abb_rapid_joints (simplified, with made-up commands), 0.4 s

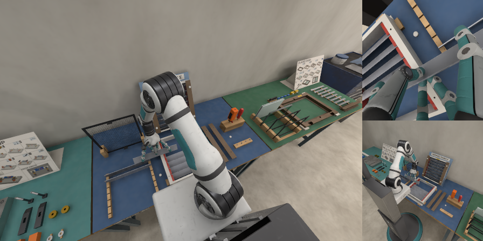R joints -16 44 106 9 53 11, 451 145 113, -40 1 -92, 92 -2 -40, 0, tips 0 -6 146, 89 -29 145, 6 7 147, -5 7 147, -89 -29 145. Torso joints 830. Base. Camera 14 157 922, 59 -26 -77, -40 -92 0
MoveAbsJ [-16.1,43.9,105.9,8.7,53.0,10.5], v10, fine, tool0;
g_MoveTo 0.0;
Set_thumb [0.0,-5.7,145.8];
Set_index [89.0,-29.4,145.2];
Set_middle [6.2,7.3,147.3];
Set_ring [-5.2,7.1,147.1];
Set_little [-89.1,-28.7,144.9];
Set_torso [830.0];
Set_base [0.0,0.0,0.0];

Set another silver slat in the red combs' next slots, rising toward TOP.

MoveAbsJ [-6.5,48.2,100.2,4.0,59.8,5.3], v300, fine, tool0;
g_MoveTo 8.3;
Set_thumb [1.0,13.3,131.8];
Set_index [89.5,-29.5,145.1];
Set_middle [-5.3,-6.3,135.8];
Set_ring [8.8,-12.9,130.1];
Set_little [-89.5,-29.1,145.0];
